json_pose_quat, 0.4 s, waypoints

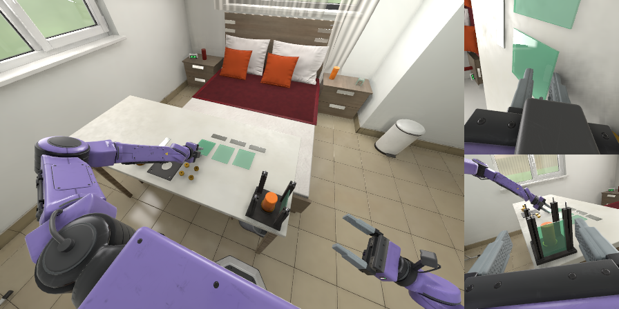R 356 -227 189, 28 96 4, 96 -28 0, 94. L 569 420 25, 71 2 -71, -71 -2 -71, 26. Base. Camera 120 30 693, 58 25 -77, 39 -92 0
{"right": {"position": [0.356, -0.227, 0.189], "rotation": [0.433, -0.554, -0.417, -0.575], "gripper": 0.094}, "left": {"position": [0.569, 0.420, 0.025], "rotation": [0.276, -0.662, 0.644, -0.265], "gripper": 0.026}, "base": [0.000, 0.000, 0.000]}

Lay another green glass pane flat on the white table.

{"right": {"position": [0.356, -0.228, 0.189]}, "left": {"position": [0.551, 0.420, 0.026]}}
